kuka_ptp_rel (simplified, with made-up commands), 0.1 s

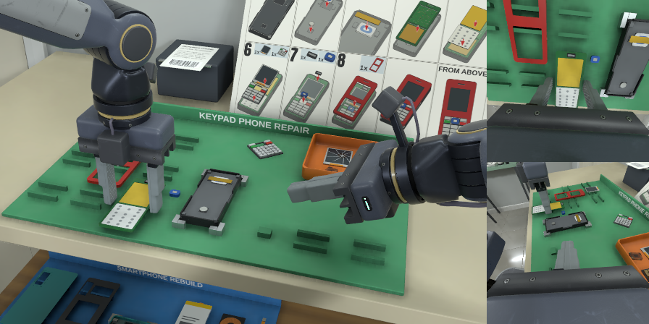R joints 3 53 30 80 25 55 80, 493 107 60, -21 86 -45, 97 24 0, 0. L joints 10 9 4 112 -24 60 30, 380 294 25, 0 0 -100, 40 -91 0, 55. Torso joints 405. Camera -16 -212 468, 66 53 -52, 64 -77 2

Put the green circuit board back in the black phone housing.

R: GRIP(0.9)
L: GRIP(48.8)
